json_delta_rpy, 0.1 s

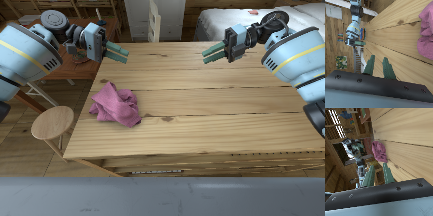R 612 -163 1007, -13 90 -41, 11 -39 -91, 24. L 608 140 1011, -10 -91 -41, 10 40 -91, 24. Base. Head 0 55. Camera 197 0 1269, 57 0 -82, 0 -100 0

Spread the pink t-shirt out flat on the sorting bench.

{"right": {"grip": 0.25}}
